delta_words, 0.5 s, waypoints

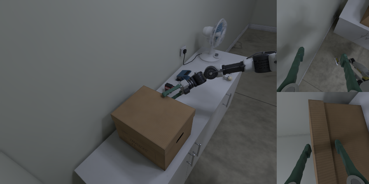R 95 788 790, -89 27 -35, 20 95 24, 83. L 377 394 -215, -41 91 4, 34 11 93, 124. Camera 1018, -7 67 74, 99 11 0

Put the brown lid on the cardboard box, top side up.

R right 27 up 9 away 22 tipaway 0 open 5 L near 1 tipaway 0
